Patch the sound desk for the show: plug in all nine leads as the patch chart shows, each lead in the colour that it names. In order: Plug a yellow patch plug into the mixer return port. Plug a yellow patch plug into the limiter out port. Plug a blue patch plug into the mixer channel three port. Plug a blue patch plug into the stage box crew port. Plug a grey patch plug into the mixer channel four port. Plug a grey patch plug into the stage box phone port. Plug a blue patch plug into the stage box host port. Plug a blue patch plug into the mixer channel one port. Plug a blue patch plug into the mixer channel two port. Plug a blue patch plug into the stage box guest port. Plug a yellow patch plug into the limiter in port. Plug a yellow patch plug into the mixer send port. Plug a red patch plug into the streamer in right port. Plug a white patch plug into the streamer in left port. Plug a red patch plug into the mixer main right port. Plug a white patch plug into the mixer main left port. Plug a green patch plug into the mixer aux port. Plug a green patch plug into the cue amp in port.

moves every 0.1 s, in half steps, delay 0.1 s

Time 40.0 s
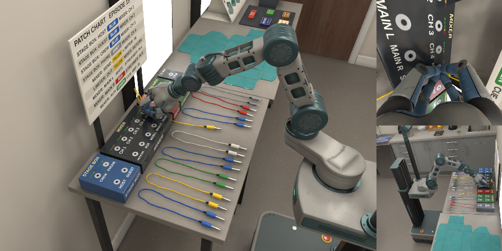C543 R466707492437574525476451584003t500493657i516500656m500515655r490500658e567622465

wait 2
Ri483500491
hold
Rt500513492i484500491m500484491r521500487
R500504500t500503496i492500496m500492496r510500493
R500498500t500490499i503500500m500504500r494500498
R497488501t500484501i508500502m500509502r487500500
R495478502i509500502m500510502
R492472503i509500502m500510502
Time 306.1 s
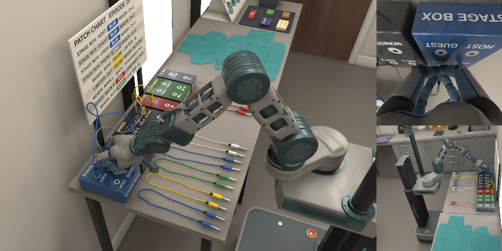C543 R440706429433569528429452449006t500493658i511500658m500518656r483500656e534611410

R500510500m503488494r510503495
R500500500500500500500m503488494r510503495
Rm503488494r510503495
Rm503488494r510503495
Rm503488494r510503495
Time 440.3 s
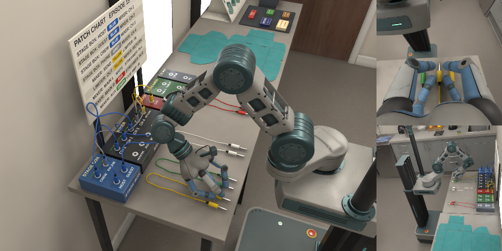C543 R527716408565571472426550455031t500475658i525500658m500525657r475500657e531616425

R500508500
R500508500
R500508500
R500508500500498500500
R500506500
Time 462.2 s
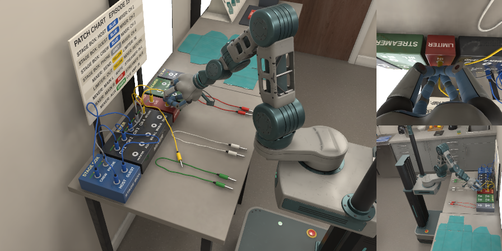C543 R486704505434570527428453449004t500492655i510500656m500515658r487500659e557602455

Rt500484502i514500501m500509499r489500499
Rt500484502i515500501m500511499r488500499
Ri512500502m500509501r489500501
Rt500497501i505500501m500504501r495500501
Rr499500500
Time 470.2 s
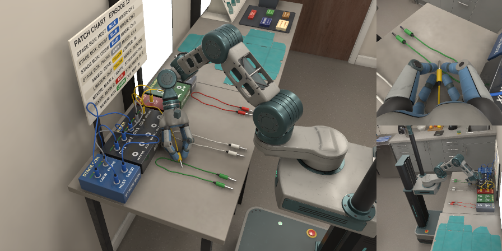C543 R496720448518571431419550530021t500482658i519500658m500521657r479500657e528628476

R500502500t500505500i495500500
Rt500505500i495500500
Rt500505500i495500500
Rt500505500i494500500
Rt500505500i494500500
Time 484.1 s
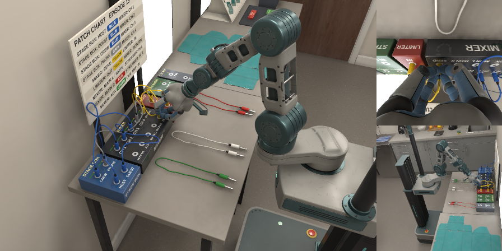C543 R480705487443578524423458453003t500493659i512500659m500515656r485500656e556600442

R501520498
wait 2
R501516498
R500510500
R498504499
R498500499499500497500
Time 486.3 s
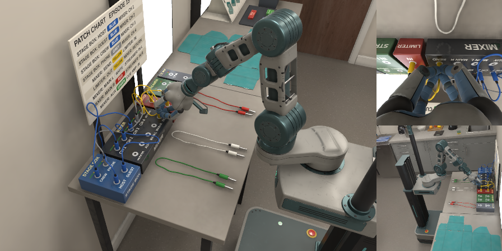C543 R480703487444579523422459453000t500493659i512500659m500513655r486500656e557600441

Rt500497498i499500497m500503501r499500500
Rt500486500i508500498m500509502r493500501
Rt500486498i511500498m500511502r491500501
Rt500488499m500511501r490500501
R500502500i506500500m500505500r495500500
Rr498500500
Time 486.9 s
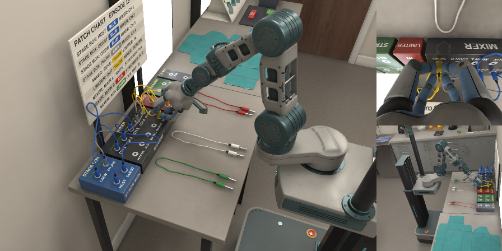C543 R480703487443579523422458453025t500479657i521500657m500522657r478500657e557600441

hold
R503500499
R505498498
R513490495499500502500
R528478491
R547466484500498504500e545490455
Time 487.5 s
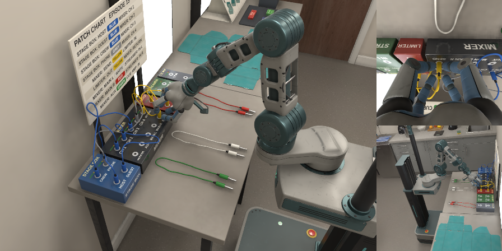C543 R481702486443579523423458453029t500476657i523500657m500524657r476500657e558599440

R563454479499498506500
R565458475499500502500e551494424
R559474482496500494500
R551488486492500485500
R547496498488502474500
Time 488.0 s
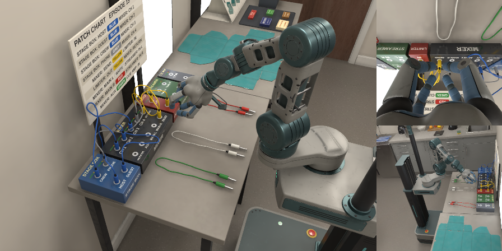C543 R496693481442578522424456453029t500476657i523500657m500524657r476500657e571597424

R547498509488502470500
R544500514486502469500
R543500520487502467500
R543500527487502467500
R544500529487502467500
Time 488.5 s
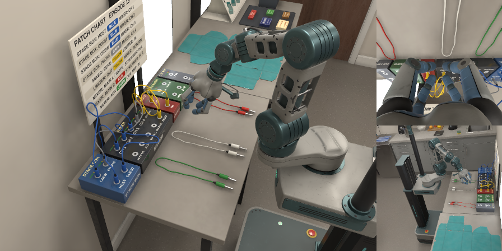C543 R511692483467593512413474458029t500476657i524500657m500524657r476500657e571597426

R546502533487502467500
R545502536488502468500
R545502536488502468500
R545500536488502468500e466508548
R547502537488502468500
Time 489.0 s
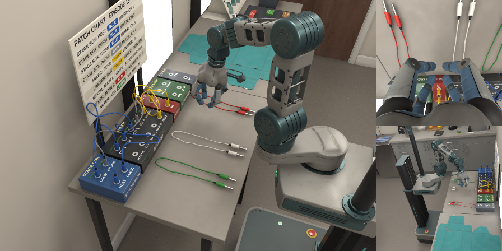C543 R522692491492600502408494461029t500476657i524500657m500524657r476500657e566598436

R548502534488502468500
R548504534487502467500
R547510531486504469500
R547518531486504469500
R549524532486502469500
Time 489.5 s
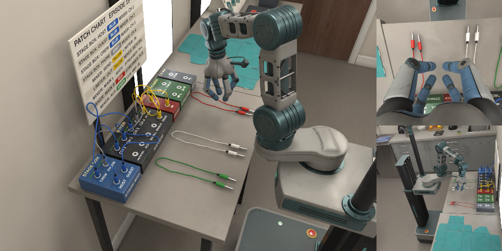C543 R536693500521597490408516463029t500476657i524500657m500524657r476500657e557601451

R550530535486502469500
R550536535488502468500
R552540535488502468500
R552542535486502469500
R554546536486502469500
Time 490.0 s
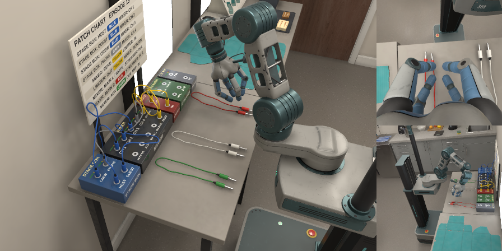C543 R551701508546586477415536462029t500476657i524500657m500524657r476500657e547608472

R549542532489500473500
R535532523492500479500
R522518515497500488500
hold
hold
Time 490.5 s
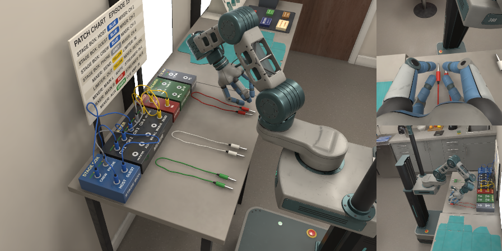C543 R562710515563571469423549459029t500476657i524500657m500524657r476500657e540620491

R500500500500500500500
hold
R500500500
R501502498
R501504498
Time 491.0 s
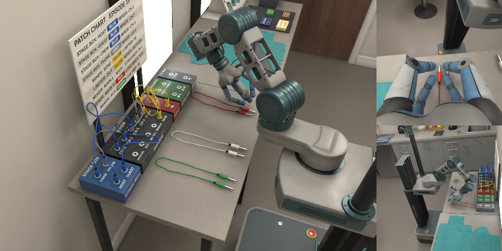C543 R562710516563571469424550459029t500476657i524500657m500524657r476500657e540621491

R502508501
R502510501
R502510501
R502510501
R504512502
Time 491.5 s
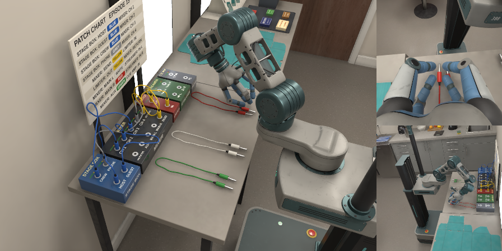C543 R563712516563571469424550459029t500476657i524500657m500524657r476500657e540621492

R504512502
R503510499
R500508500501498498500
R500508500
R500508500500500500500
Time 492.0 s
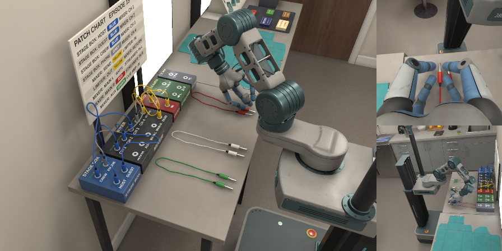C543 R563715516564571469424550458029t500476657i524500657m500524657r476500657e539623492

R502508501
R502508501
R500506500
R498506499
hold
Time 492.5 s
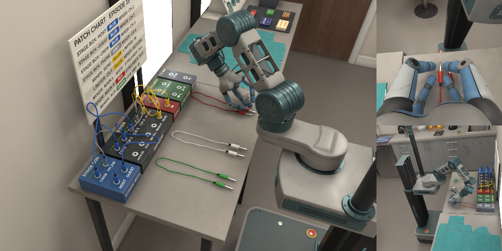C543 R564717516564571469424550458029t500476657i524500657m500524657r476500657e539624493

R500504500
hold
hold
hold
hold
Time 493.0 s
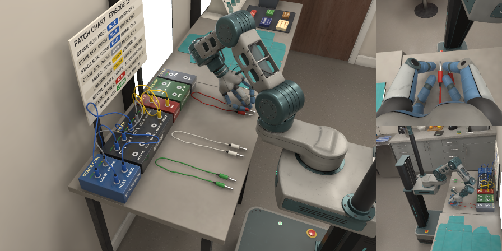C543 R563718516564571469424550458029t500476657i524500657m500524657r476500657e539624493

R501500503
R502500505
R503500508
R503500508
R506500507
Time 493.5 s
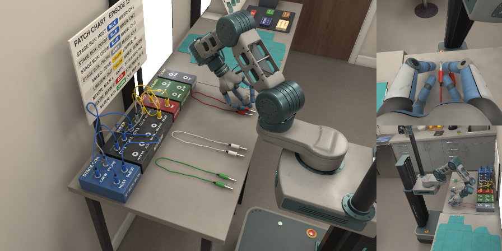C543 R564718517564571469424550458029t500476657i524500657m500524657r476500657e539624494

R506500507
R504500506
R502500505
hold
Rm500499501
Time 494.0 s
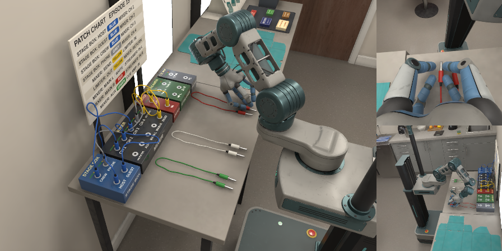C543 R565718519564571469424550458029t500476657i524500657m500524657r476500657e540625495

hold
hold
hold
hold
R498500499
R496502498
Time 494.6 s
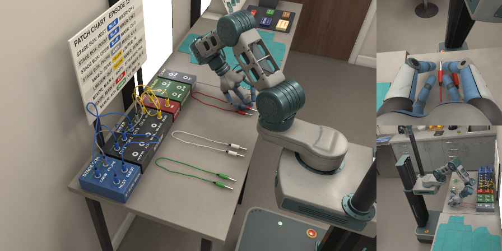C543 R565718519564571469424550458028t500476657i524500657m500523658r476500657e540625495

R495502497500502500500
R495502497
hold
R498502499
R498504499
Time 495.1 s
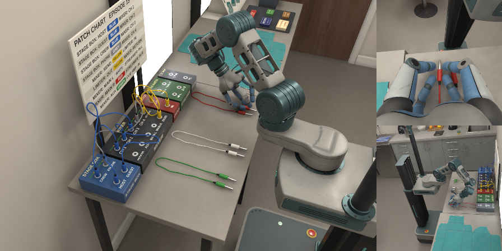C543 R564719518563571469424550459028t500476657i524500657m500523658r476500657e539625495

R500506500
R500506500
R500504500
R500504500m500501499
R500500500m500502500r500500501
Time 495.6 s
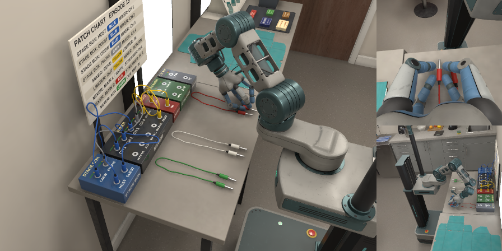C543 R564720518563571469424550459027t500476657i524500657m500522657r477500657e539626495

Rr499500501
hold
hold
hold
hold
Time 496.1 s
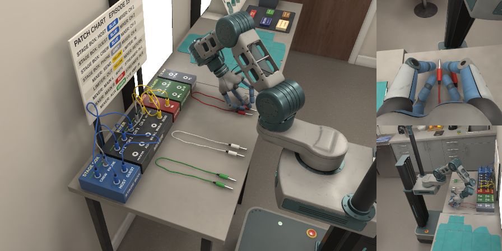C543 R563720518563571469424550459028t500476657i524500657m500523657r477500657e539626495

R500502500
Rt500504500i495500500m500496500r504500500
R500504500
Rt500504500i495500500m500496500r504500500
Rt500504500i495500500m500502500r499500500
Rt500504500i495500500m500502500
Rt500504500i495500500
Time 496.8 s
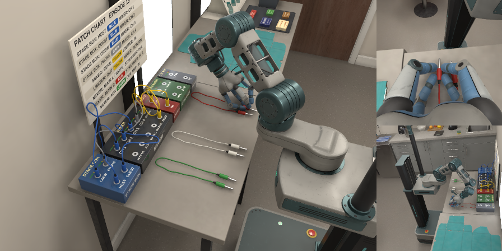C543 R563720518563571469424550459020t500481657i518500657m500520657r480500657e539626495

R500502500t500504500i495500500
Rt500504501i495500500
Rt500504501i495500500
Rt500505500i495500500
Rt500507500i494500500
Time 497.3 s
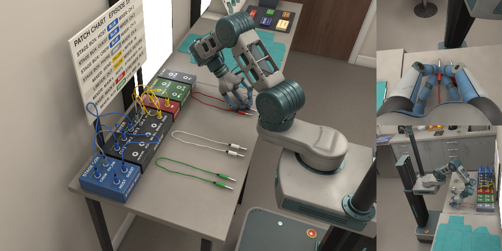C543 R563720518563571469424550459014t500488658i511500658m500521657r479500657e539626495

Rt500503498i496500498m500499500r501500500
Rt500505496i492500495m500495498r506500498
Rt500508494i488500492m500490496r510500496
Rt500509495i487500492m500489495r511500495
hold
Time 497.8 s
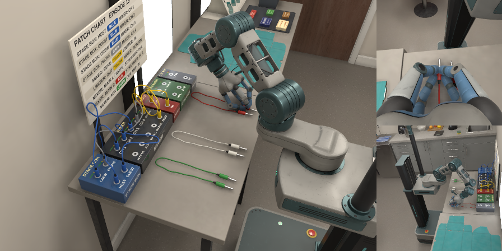C543 R563720518563571469424550459011t500490657i509500658m500519656r481500657e539626495

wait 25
R500494500
R500488500
R500480500
R497476501
R497472501503500504500
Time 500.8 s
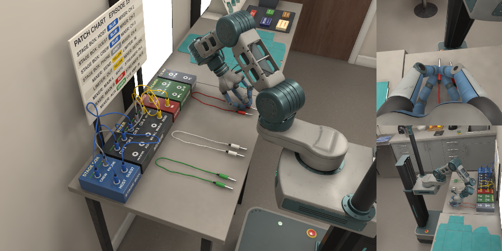C543 R563717518563571469424550459010t500490657i509500657m500519656r481500656e540624495

R496470503507500510500
R490466502513498515500
R483464503516496518500
R474462503518496522500
R469462505518496524500
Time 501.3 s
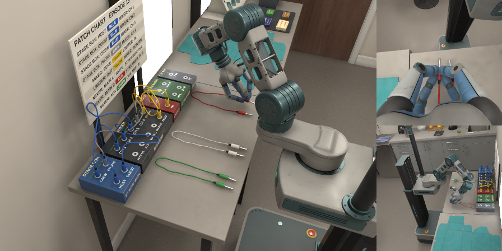C543 R561710519556579476419545462010t500490657i509500657m500519656r481500656e545615487

R463462507518494524500
R458462509518496522500
R455464507518496522500
R454466509518496524500
R454468509518496524500
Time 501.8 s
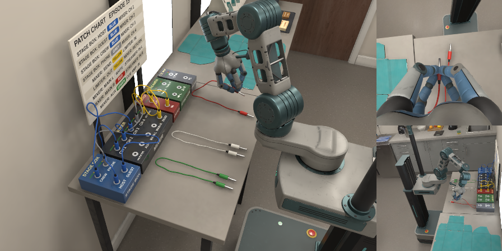C543 R550700521538592493413534465010t500490657i509500657m500519656r481500656e552605472

R456472510518496524500
R457478511518496524500
R458482509518496524500
R463486509514496526500
R465490508509496528500
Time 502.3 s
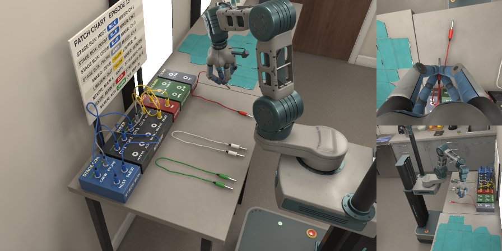C543 R537693525517598510408520466010t500490657i509500657m500519656r481500656e558601461

R467492509506494529500
R467492509506494529500
R465492508505496531500
R465494508503496530500
R465496508503496530500
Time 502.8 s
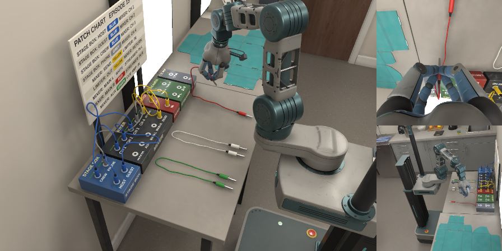C543 R527691527490598517407497463010t500490657i509500657m500519656r481500656e564599457

R464496510505494531500
R465496508506494529500m500491496
R466496511504496529500
R466498511503496530500
R469500510505494531500
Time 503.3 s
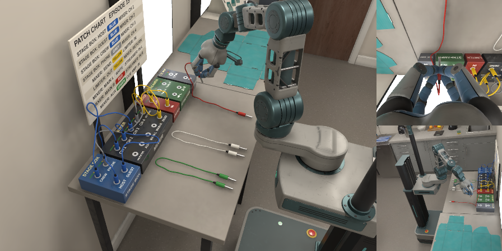C543 R516689529464591521413475458010t500490657i509500657m500519656r482500656e567599458

R471500511506494529500
R468502512504496529500
R468508512504498524500
R469514510507498519500
R469524510507500514500
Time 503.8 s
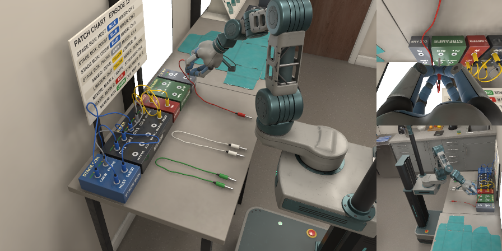C543 R506689532441578522423455454010t500490657i509500657m500519656r482500656e568599464

R471534511506500511500
R477532507505500509500e485516528
R485522504504500506500
R493510501503500504500
R499504502
